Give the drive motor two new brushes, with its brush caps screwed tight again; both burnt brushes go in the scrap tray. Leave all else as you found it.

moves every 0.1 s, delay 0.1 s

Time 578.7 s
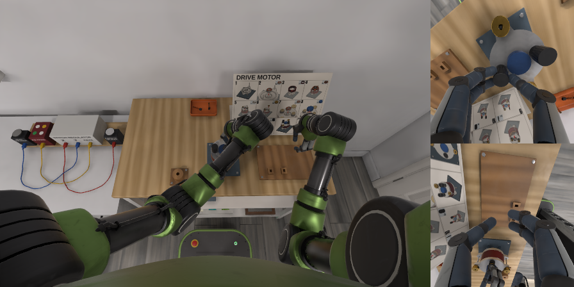C562 R580679346500600500522500403019t500481645i512518647m488518646e558655253 L519690348499600502418498557019t500518645i512483646m488482647e474646276 E500562

L499499499500524500500t500490497
L499499499501525500500i500507498
L499499499501525500500t500489496m500509497
L499499499501525500500
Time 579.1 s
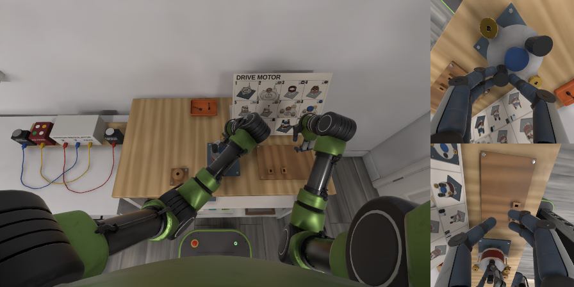C562 R580679346500600500522500403019t500481645i512518647m488518646e558655253 L519690349499600502437498578018t500518645i512483646m488482647e470648272 E500562

L499499499500525500500i500508497
L499499499500525500500
L499499499500525500500
L499499499500525500500
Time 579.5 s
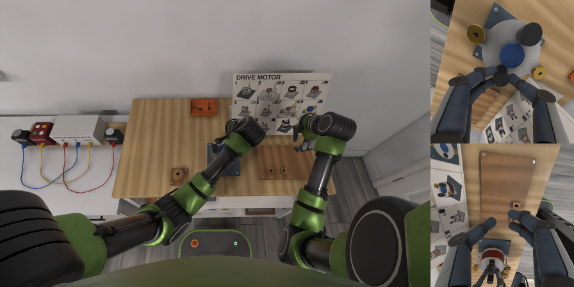C562 R580679346500600500522500403019t500481645i512518647m488518646e558655253 L519690349499600502459498591018t500518645i512483646m488482647e468650270 E500562

L499499498500525500500
L499499498500525500500
L499499498501525500500
L498499498501525500500
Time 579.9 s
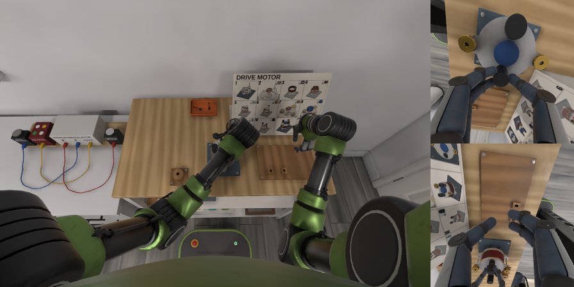C562 R580679346500600500522500403019t500481645i512518647m488518646e558655253 L518690349500600502490498600018t500518645i512483646m488483647e464651267 E500562

L498499498500525500500
L498499498500525500500
L498499498500522500500
L498499498500518500500
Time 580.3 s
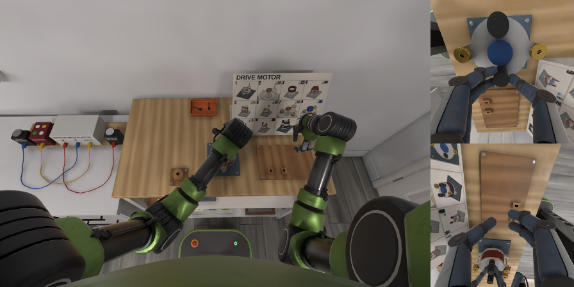C562 R580679346500600500522500403019t500481645i512518647m488518646e558655253 L518690349500600502519498598018t500518645i512483646m488483647e461652265 E500562

hold
L498499498500505500500
hold
hold
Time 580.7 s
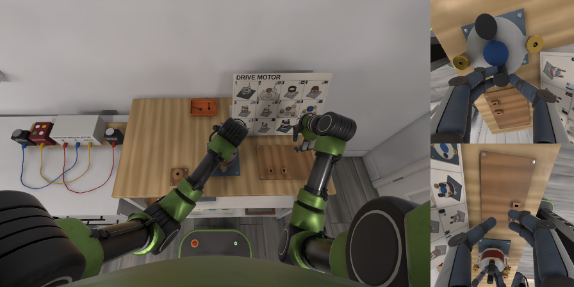C562 R580679346500600500522500403019t500481645i512518647m488518646e558655253 L518690349500600503531497595018t500518645i512483646m488483647e460652265 E500562

hold
Lt500494498i500503499m500504499
Lt500501500i500501500m500501500
Lt500502500i500498500m500498500
Lt500502500i500497500m500497500
Lt500503500i500496500m500496500
Lt500504500i500496500m500495500
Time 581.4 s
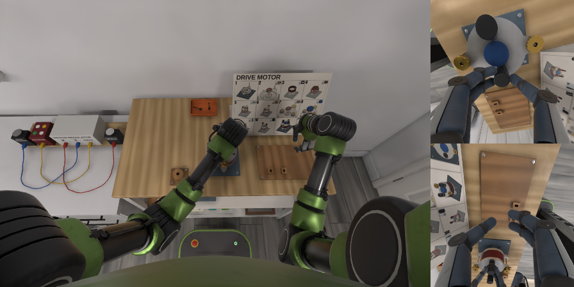C562 R580679346500600500522500403019t500481645i512518647m488518646e558655254 L518690349500600503531497595023t500521646i512482646m488481647e460652265 E500562

Li500496501
hold
hold
Li500499500
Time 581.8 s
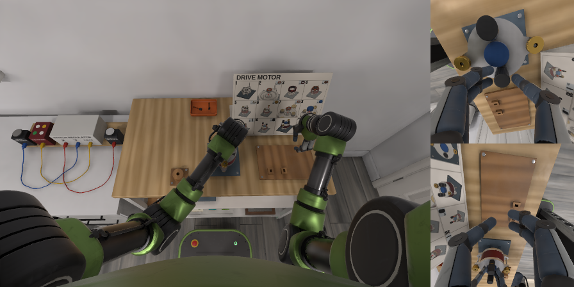C562 R580679347500600500522500403019t500481645i512518647m488518646e558655254 L518690349500600502531498595032t500525646i512477647m488476647e461652265 E500562

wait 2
L499499499500498500500
L499499499500494500500
L499499499500488500500
L499499499500482500500
L499499499500477500500
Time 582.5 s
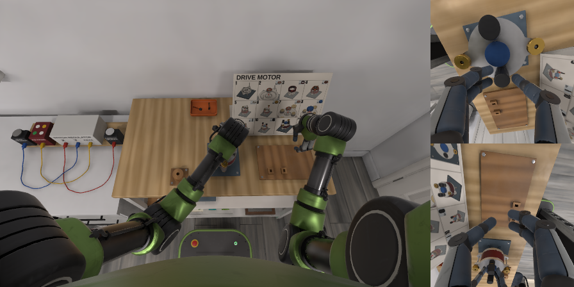C562 R580679346500600500522500403019t500481645i512518647m488518646e558655254 L518690349500600502526498597032t500525646i512477647m488476647e461652265 E500562

L499499500500475499500
L499499500501475499500
L499499499501475500500
L499500498500475500500
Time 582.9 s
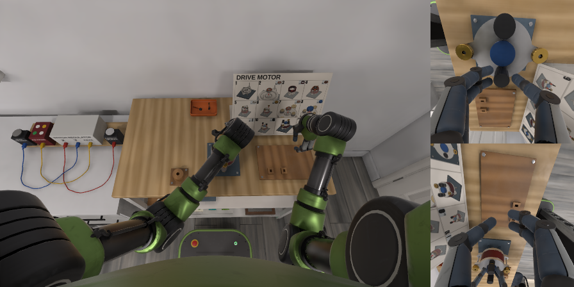C562 R580679347500600500522500403019t500481645i512518647m488518646e558655254 L518690349500600502499498600032t500525646i512477647m488476647e463651267 E500562

L499500499500475500500
L499499499500475500500
L499499499500475500500
L499499499500475500500
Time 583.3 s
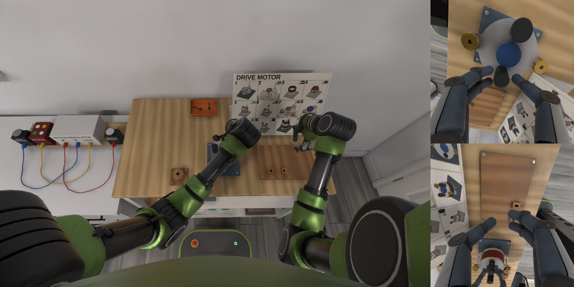C562 R580679346500600500522500403019t500481645i512518647m488518646e558655254 L518690349500600502467498594032t500525646i512477647m488476647e467650269 E500562

L499499499500475500500
L499499499500475500500
L499499499500475500500
L500499499500475500500
